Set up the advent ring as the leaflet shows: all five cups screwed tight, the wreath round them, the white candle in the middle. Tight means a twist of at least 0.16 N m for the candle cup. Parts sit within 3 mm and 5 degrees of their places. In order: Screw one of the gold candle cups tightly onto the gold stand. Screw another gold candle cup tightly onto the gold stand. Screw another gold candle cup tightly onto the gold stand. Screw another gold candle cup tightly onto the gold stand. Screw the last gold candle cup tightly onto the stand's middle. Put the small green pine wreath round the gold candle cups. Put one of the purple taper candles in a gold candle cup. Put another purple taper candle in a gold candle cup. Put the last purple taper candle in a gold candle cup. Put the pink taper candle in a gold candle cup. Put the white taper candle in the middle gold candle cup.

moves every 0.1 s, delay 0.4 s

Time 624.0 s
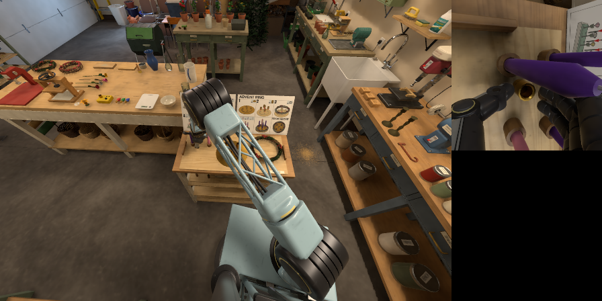C556 R452729430484590541516461591040t500468676i530530678m500531678r470530678e490573338

Rt500505500i500490500m500495500r500494500
Rt500499500i500496500m500495500r500495500
Ri500496500m500500499r500495500
Rt500511497i500498499m500494498r500496499
Rt500522492i500493497m500490497r500493497
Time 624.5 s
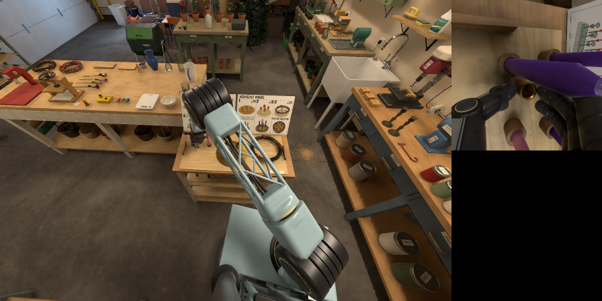C556 R452729430484590541516461591030t500472676i530525678m500526678r470525678e490573338

R500499500t500528489i500490496m500485496r500490496
R500492500t500522491m500484495r500492497
R500482500t500516494m500480494
R499468499t500511496i500498500m500481494r500499500
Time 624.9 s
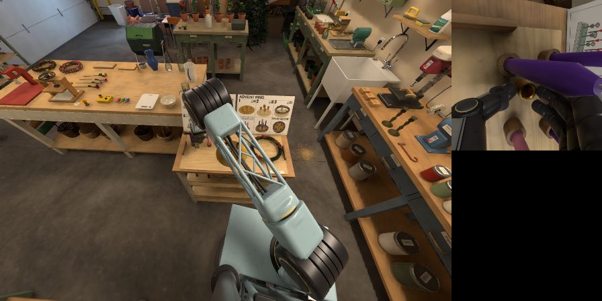C556 R452729430484590541516461591028t500474676i530520677m500525678r470520678e490573338

R500456500t500509497i500501501m500483495r500501501
R501449500t500507498i500502502m500484496
R502447500t500506498i500503501m500485496r500502501
R503447498499498500500t500505498i500502501r500502501
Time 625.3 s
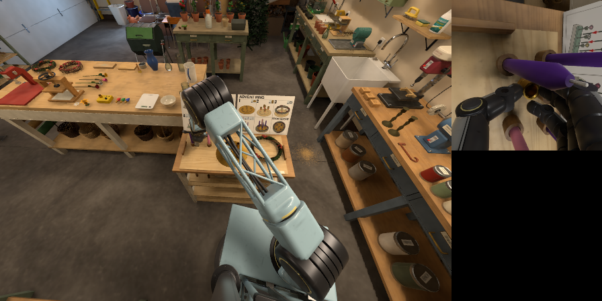C556 R452725429484590541516461591023t500482673i530511674m500528679r470511674e490571337

R504447498499496500500t500505499i500503501m500487497r500503501
R511453498499489500500t500504499m500488497r500503501e532468493
R517462497498481500500t500504499i500502501m500489497e544472503
R521476496498477500500i500502501m500490497r500502501e551480513
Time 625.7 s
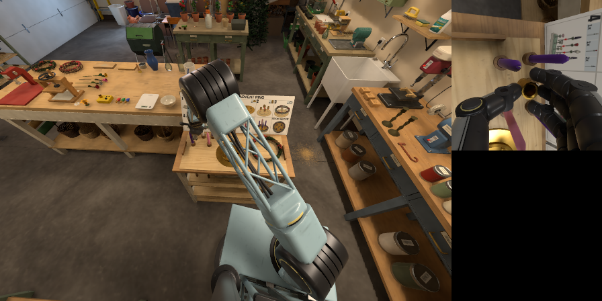C556 R452704429484590541515461591024t500480675i530513675m500527679r470513675e493558330

R521487495498476500500t500504499r500502501e550488517
R521495493497475499500m500491498e546495518
R521498493497473500500t500504499e541499518
R523502493497471500500i500501500m500492498r500501500e540503520
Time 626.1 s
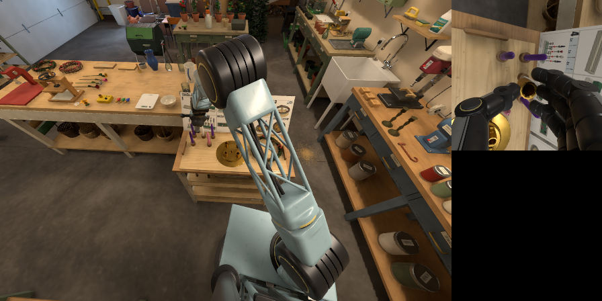C556 R457686428477590536498462593024t500478676i530515676m500525679r470515676e505544327

R525505492497469500500t500503499m500493498
R528507491497466499500i500502501r500502501
R531508491497463498500
R532508490497461498500i500501500m500492497r500501500
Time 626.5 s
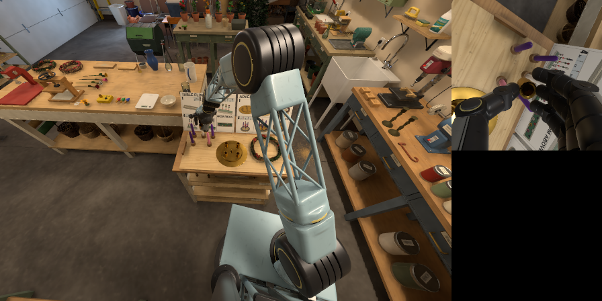C556 R465684425467592523464465587024t500477676i530516677m500524679r470517677e523541332

R531509490497461498500
R531509490498460497500
R531509490498460497500t500505498e512517515
R531509490499460497500t500507498i500499500m500492498r500499500
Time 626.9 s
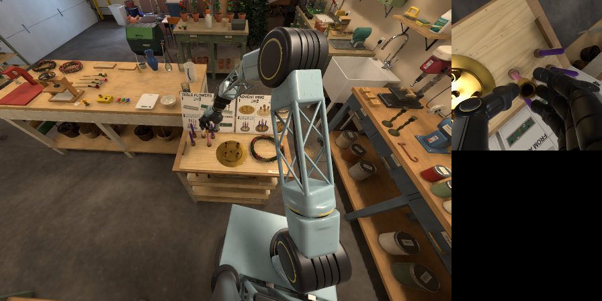C556 R476687420464593503426469560024t500476676i530518678m500524679r470518678e539544341

R531510490499460497500t500508498r500498500
R531510489500459496500i500498500
R531510489501459496500
R529510487501459497500t500506498m500492498
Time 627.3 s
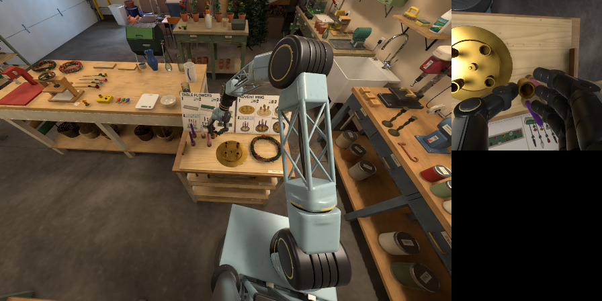C556 R489690415472594482404474511024t500476676i530518677m500523678r470518677e549551347

R528513487501458497500t500505498i500501500m500493498r500501500
R526516489501458497500t500503498i500502500
R521521491502458498500t500503499m500494499r500502501
R514527493501458499500e491509505
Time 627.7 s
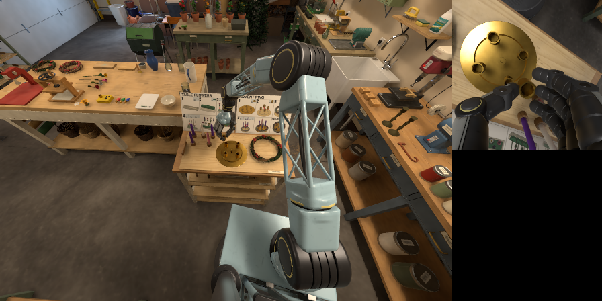C556 R502694410490595472413478456023t500477677i530516677m500524678r470517677e552555351

R509530495501462499500t500506498m500492498r500501500e489512507
R503528498501470499500i500499500r500499499
R499522499501480499500
R499513499
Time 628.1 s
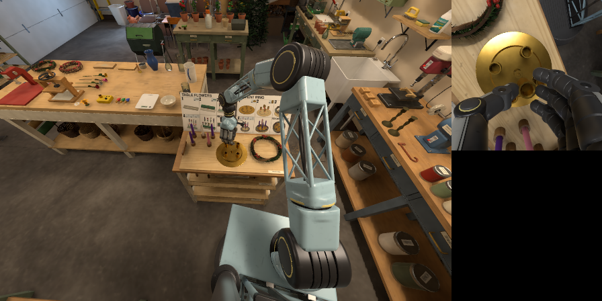C556 R512701406509596474452481414024t500476676i530518677m500524679r470518678e552556352

R500506499500497500500m500492497
hold
R500500500
hold
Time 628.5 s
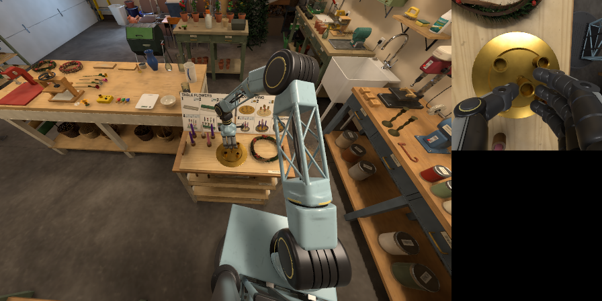C556 R513712405519596480487482402024t500476676i530517677m500523679r470517677e549561355

Rt500507498
hold
R500501500
R499502500
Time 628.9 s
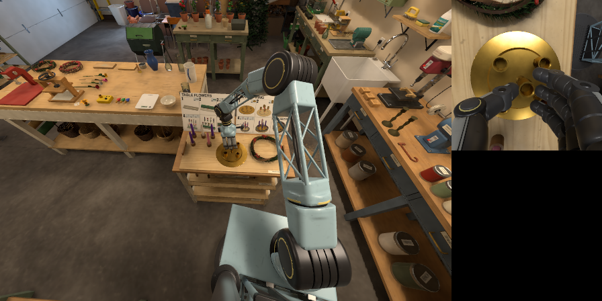C556 R513713405519596480489482402024t500476676i530517677m500523678r470517677e548562355

R499504500
R500505500
R500505500
R500503500
hold
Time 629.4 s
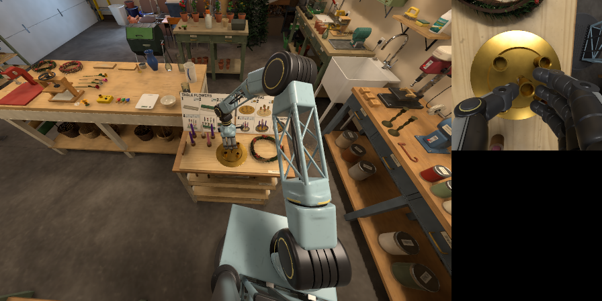C556 R513713405519596480488482402023t500477676i530517677m500523678r470517677e548563355

hold
R501502499504514503500
R502502498509528506500
R503501497511535507500
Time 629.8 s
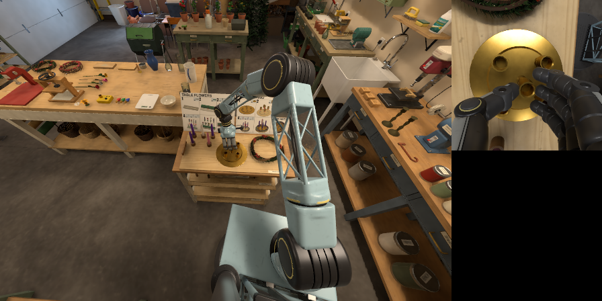C556 R513715406519596480488482402023t500477676i530517677m500523678r470517677e548564356

R503501496512535506500
R502501496512535505500
R502500496512536503500
R501500497508544501500
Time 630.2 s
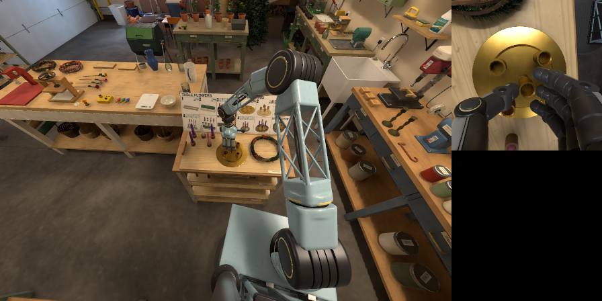C556 R513715405510598484465489407023t500477676i530517677m500523678r470517677e550561355

R501501498503552500500e469491488
R501500498500556500500
R500500498500557500500
R500501498500557499500
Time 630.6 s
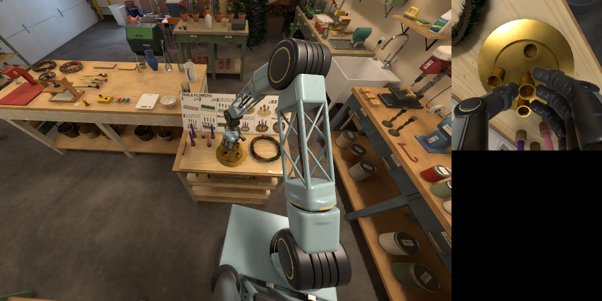C556 R514715405500600499424499435023t500476676i530517677m500523678r470517677e548552349

R500501498500557499500
R499501498500557500500
R499500498500557500500
R499500498500557500500
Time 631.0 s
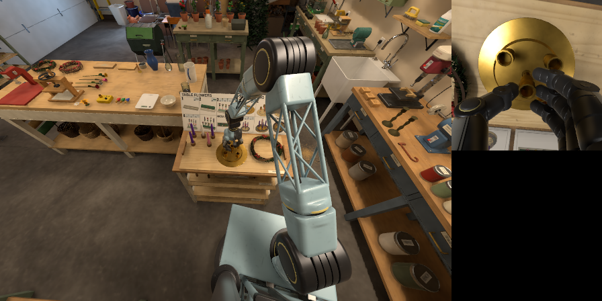C556 R514715405499600500400499499023t500476676i530517677m500523678r470517677e537549344

R499501498500557500500
R499500499500557500500e467506491
R498500499499557500500
R497501499500557500500
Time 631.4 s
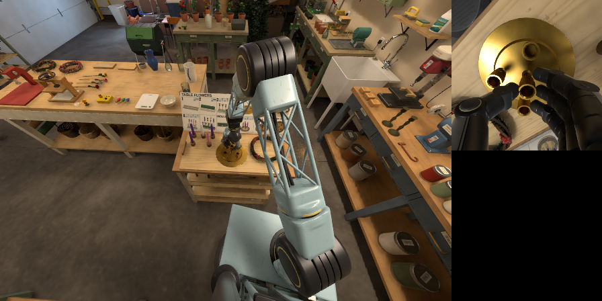C556 R514715405500600500438500579023t500477676i530517677m500523678r470517677e525549341

R498501499500556500500
R498500500500555500500
R498501500500555500500
R499500500500554500500t500505498m500493498e469513490
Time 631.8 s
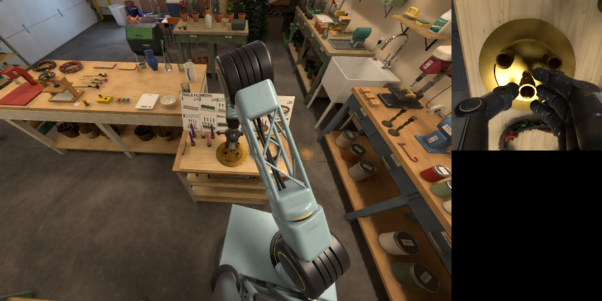C556 R514715404500600500505500600023t500477676i530517677m500523678r470517677e513551338

R499500500500552500500
R499501501500550500500
R500500501500550500500m500491498
R500500500500549500500t500505498m500490498
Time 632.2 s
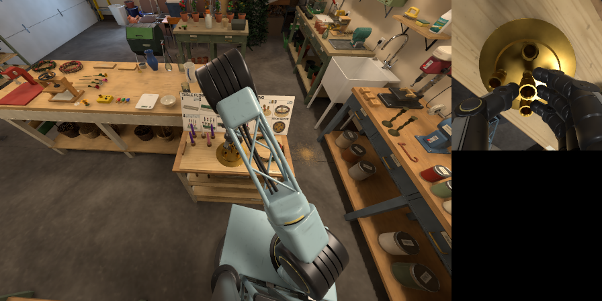C556 R514715404500600500581500558023t500477676i530517677m500524678r470517677e502555334

R500500500500549500500t500506498i500499500r500499500e476516491
R500500500500548500500
R500500500500548500500e477518491
R501500500500547500500m500492498e475521491
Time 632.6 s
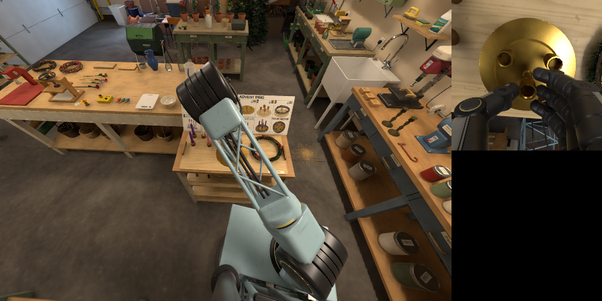C556 R514715404500600500599500489023t500477676i530517677m500524678r470517677e491560331

R500500500500546500500m500493498
R500501500500545500500t500506498i500501500r500501500
R501501500500545500500e484517494
R501501500500545500500t500505498e479523491
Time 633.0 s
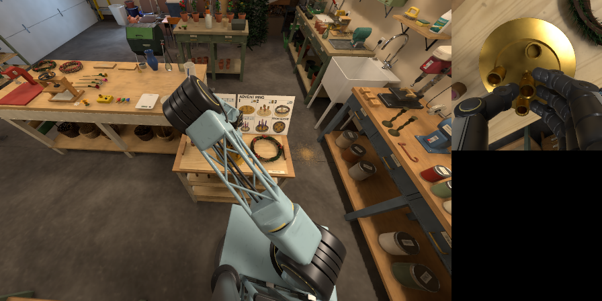C556 R514715404500600500569500428023t500477676i530516677m500523678r470516677e482566327

R500501499500544500500m500492498
R501500499500532500500t500506498
R501500499500515500500t500507498i500499500m500492498r500499500
Rt500509498m500492498
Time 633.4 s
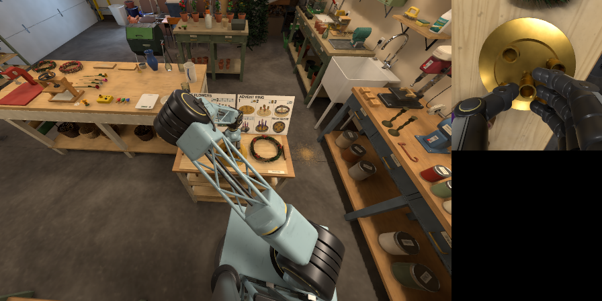C556 R513715405500600500518500402023t500477676i530517677m500523678r470517677e473574324

hold
R500501500t500508498
R500501499t500503499m500497499e498504500
R500501498500499500500t500499500i500501500m500499500r500501500
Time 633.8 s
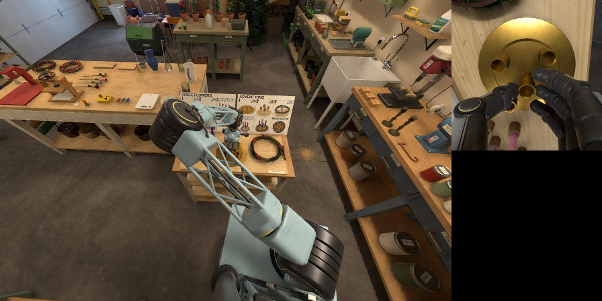C556 R514715405500600500473500404023t500476676i530517677m500523678r470517677e469579322

R500502498m500501500
R500502499500499500500t500499500i500502500r500502500
R500501499500487500500i500502500m500502500r500502500
R500500499500471500500t500498499i500503500m500502500r500503500
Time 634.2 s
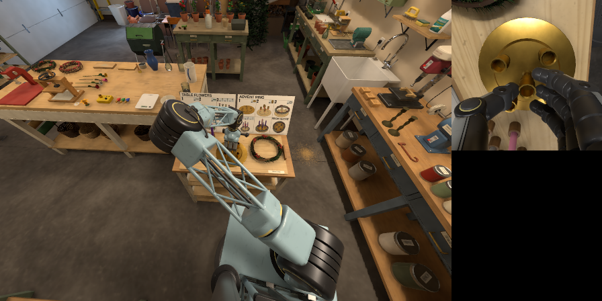C556 R514715405500600500473500404023t500477676i530516677m500523678r470516677e468579322

R500499499500461500500t500495499i500507500m500506499r500507500e510488504
R500498500500457500500t500491499i500511501m500507500r500511501
R500498500500456500500t500491499i500510501m500505500
R501498501500455500500t500496500e514486506
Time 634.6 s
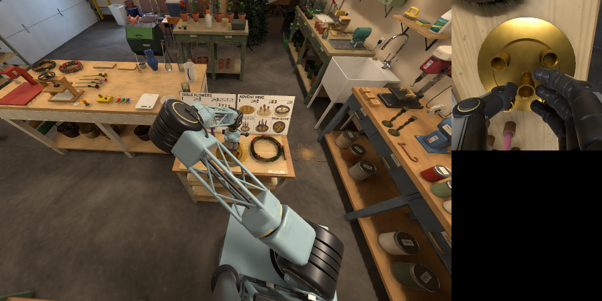C556 R514716404500600500480500402027t500474677i530518677m500524678r470518677e469579322

R501499500500454500500t500501500r500503500e522480510
R500500499500454500500t500502500r500502500e529475512
R500499500500453500500i500501500
R501500500500452500500
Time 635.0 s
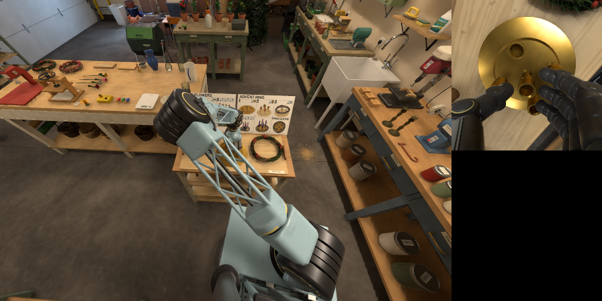C556 R514715404500600500546500411041t500466676i530528678m500530678r470528678e474573324

R499499500500452500500
R500500500500453500500
R501499500500452500500e521488508
R501500500500450500500
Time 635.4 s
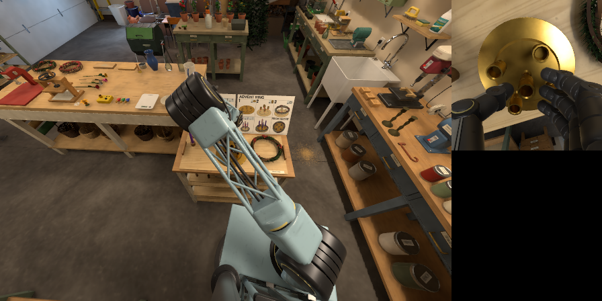C556 R513715404500600500592500460040t500467676i530530678m500530678r470530678e483565328

R500500500500449500500
R501500500499449500500
R501499500499447500500e526490509
R501499499500446501500
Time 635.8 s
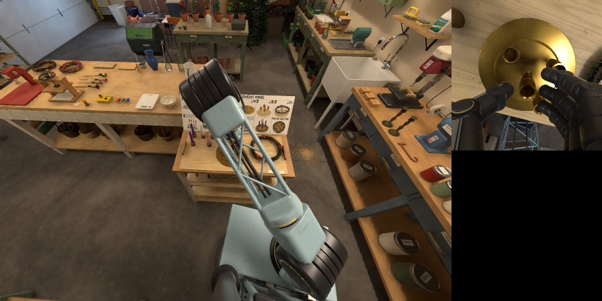C556 R514715404500600500598500520040t500467676i530530678m500530678r470531678e493559331

R501500500500445501500
R501499500500445500500e526493508
R500500500500445500500
R499500499499446500500
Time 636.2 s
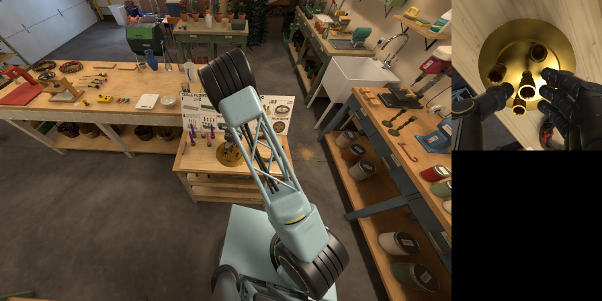C556 R514716404501600500558500582040t500467676i530530678m500530678r470531678e503554335

R501499500500446500500
R501499500500445501500
R500499499500445501500e526498508
R500500500500446500500
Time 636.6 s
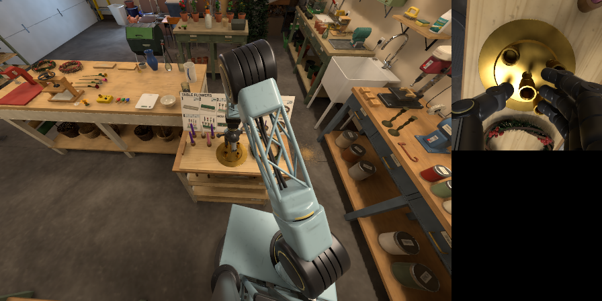C556 R514715404500600500472500596040t500467676i530530678m500530678r470531678e516551338

R499500500500446500500
R500500500500445500500
R501500500500445500500
R501500500500445500500
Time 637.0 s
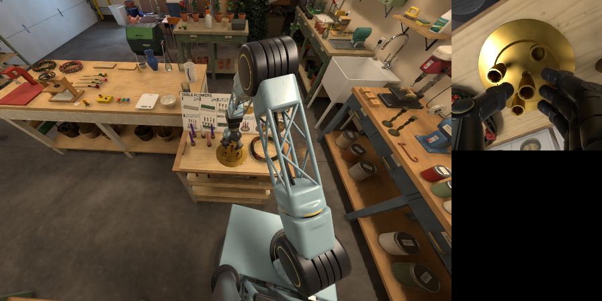C556 R514715404500600500412500547040t500467676i530530678m500530678r470531678e527549342

R500500500500446500500
R501500500499446500500
R501500500499445500500
R500501501500445501500e527507508
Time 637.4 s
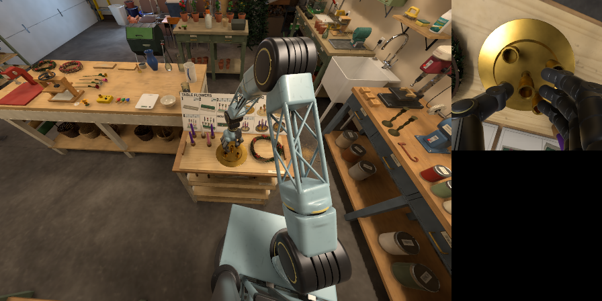C556 R514715405500600500405500469040t500467676i530530678m500530678r470531678e538549345

R500501500500446501500
R499501499500448500500
R500501500500465500500
hold
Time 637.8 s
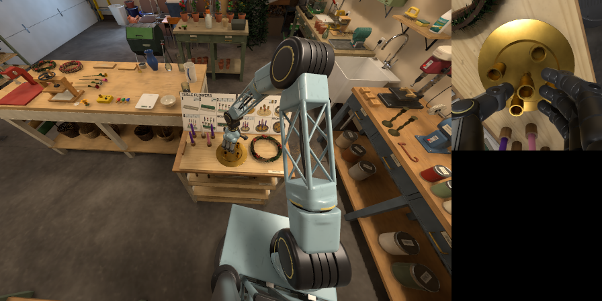C556 R514715404501600500447500415040t500467676i530530678m500530678r470531678e550552348

hold
hold
R500500500500500500500t500501500i500499500m500498500r500499500
Rt500504500i500495500m500495500r500496500
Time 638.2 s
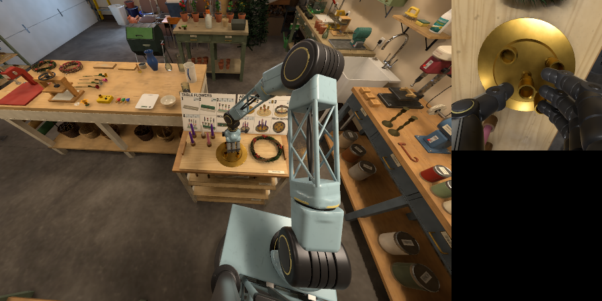C556 R514716405500600500515500401040t500467676i530530678m500530678r470531678e559555351

Rt500508500i500492500m500491500r500492500
Rt500511500i500489500m500489500r500490500
Rt500510500i500495500m500495500r500491500
Rt500505500i500495500m500500499r500496500
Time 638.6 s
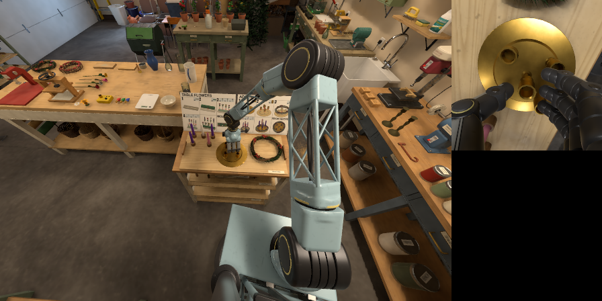C556 R514716405500600500515500401039t500467676i530530678m500530678r470530678e560555351

R500500500500502500500t500503499i500498500m500496499
R501500499500515500500t500512495i500494498m500490497r500496498
R501500499500531500500t500520492i500491497m500485496r500492497
R501499499500545500500t500521491i500491496m500485495r500492497
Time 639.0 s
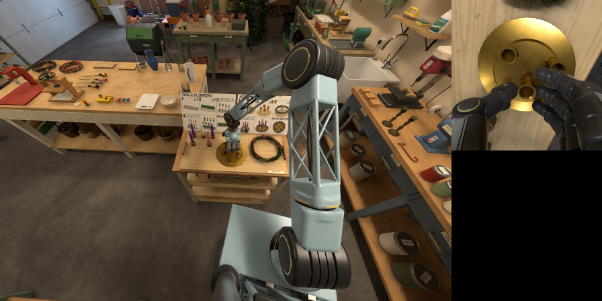C556 R514716405500600500515500401026t500475676i530521678m500524679r470520678e560555351

R501499499500552500500r500494498
R501499498500555500500t500519492i500497499
R501499498500556500500t500517493r500499500e468492491
R500499497500556499500t500517494i500500501m500485496
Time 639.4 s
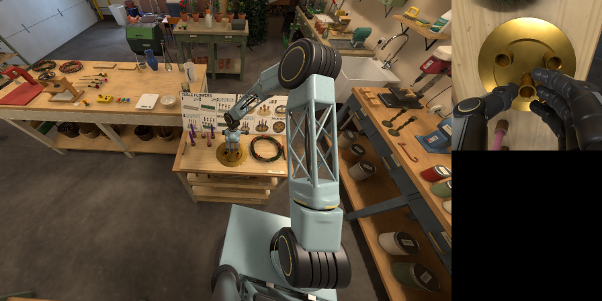C556 R514716405500600500486500401023t500477675i530514676m500523679r470515676e557554350

R499499497500556499500t500516494r500501501
R499499497500556499500i500501501
R499499497500555500500t500515494m500486496
R499499498500555500500t500513495i500501500m500486496r500501500
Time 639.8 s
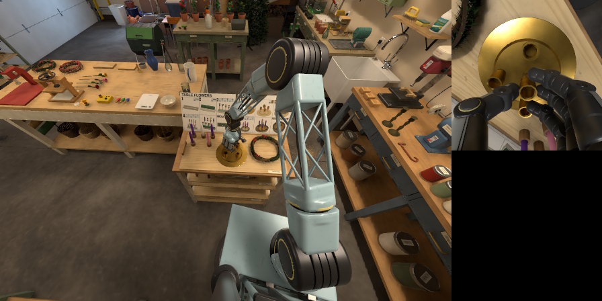C556 R514716405499600500420499440023t500478675i530510674m500524679r470511675e546551348

R499499498500556500500t500512495i500502500m500487496r500502500
R499499498500556499500t500512496
R498499498500556499500m500486496
R498499499500555499500i500499500r500500501e467503489
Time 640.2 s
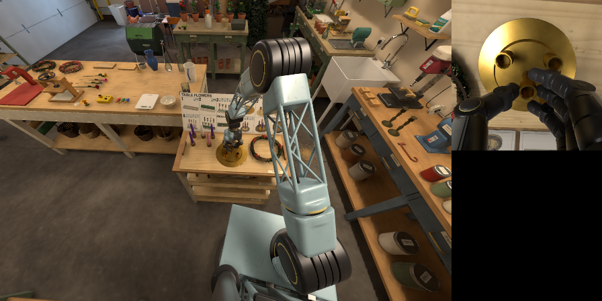C556 R514716405500600500400500506023t500478675i530511675m500524679r470512675e535550344

R498500500500555500500i500499500r500499500
R498500500500556500500
R499500500500556500500e468507490
R499500500500556500500
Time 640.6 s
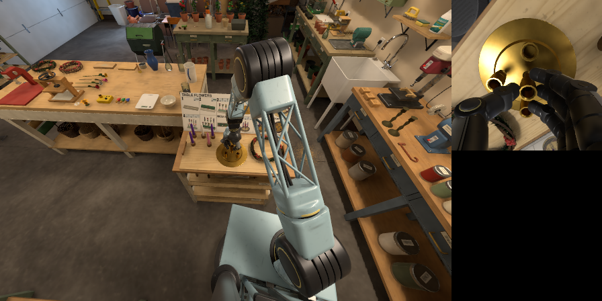C556 R515716404500600500435500576023t500478675i530512675m500524679r470514675e524550341

R499500500500555499500
R499500501500554499500t500510497i500501501r500501501
R499500501500553500500
R500500500500552500500t500509497
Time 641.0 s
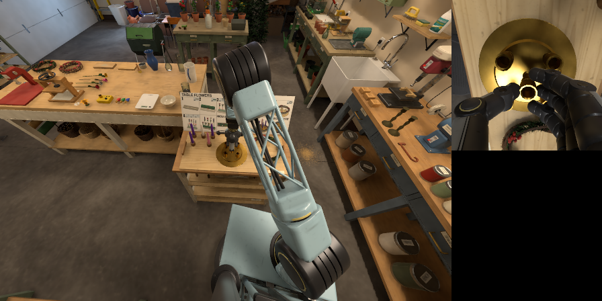C556 R514716404500600500509500600023t500478675i530512675m500524679r470513676e512552338

R500501500500551500500m500488496e473514491
R500501500500550500500t500508497i500501500m500487496r500501500
R501500500500550500500m500488496
R501500500500550500500t500507498
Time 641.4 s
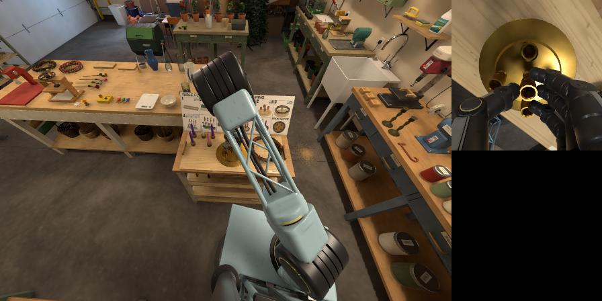C556 R514716404500600500583500556023t500478676i530512676m500524679r470514676e500556334

R501501500500549500500m500487496e477516492
R501500500500548500500t500508497
R501501499500547500500e475520491
R501501499500546500500e474522490
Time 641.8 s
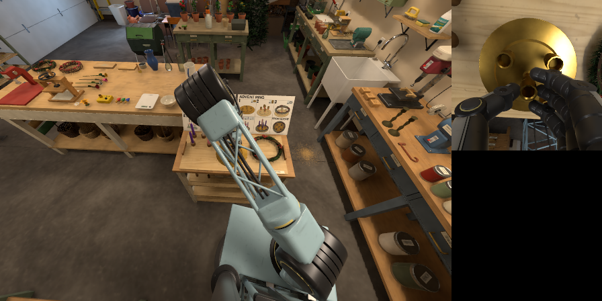C556 R514716404500600500599500486023t500478676i530513676m500524679r470515676e490561330

R501500499500545500500
R501500499499545500500t500510497i500499500r500499500
R501500499499546500500e483518493
R501501499500545500500e479523491
